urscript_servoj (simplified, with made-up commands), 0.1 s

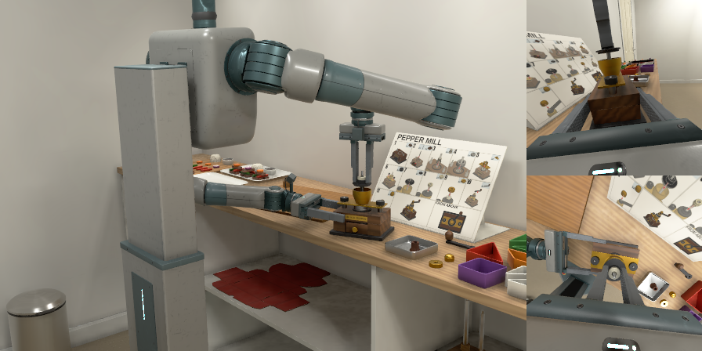R joints 72 34 -83 117 75 -94 57, 510 -123 175, 0 0 -100, 41 -91 0, 29. L joints 7 23 -46 97 109 -22 91, 492 -79 58, 39 -92 -9, -92 -39 0, 100. Torso joints 879. Base. Camera -842 -1400 607, 59 78 -22, 79 -61 -3
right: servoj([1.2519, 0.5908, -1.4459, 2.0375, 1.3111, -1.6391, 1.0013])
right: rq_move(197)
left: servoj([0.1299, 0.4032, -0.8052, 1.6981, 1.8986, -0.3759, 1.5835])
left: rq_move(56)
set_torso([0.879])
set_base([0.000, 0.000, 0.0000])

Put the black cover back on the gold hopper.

right: servoj([1.2405, 0.5906, -1.4523, 2.0294, 1.2958, -1.6292, 0.9948])
right: rq_move(231)
left: servoj([0.1306, 0.4052, -0.8121, 1.7021, 1.8874, -0.3571, 1.5966])
left: rq_move(76)
set_base([0.000, 0.000, -0.0002])
